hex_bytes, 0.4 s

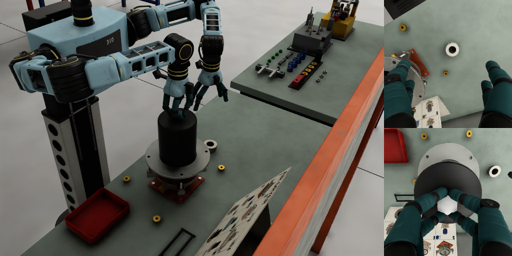R -25 638 910, 0 100 0, 56 0 83, 1, tips 20 -8 132, 19 9 127, -19 8 127, -19 -10 128. L 85 713 1102, 0 100 0, 86 0 51, 112, tips 19 66 131, 19 -66 131, -19 -66 131, -19 66 131. Base. Camera 953, 2 61 79, 100 -3 0

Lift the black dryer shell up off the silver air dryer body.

80472939B800800800FFF7EB8447BD8008008008008008008008008007A07577E7800800800000800800800800800800800800800800800800800800800
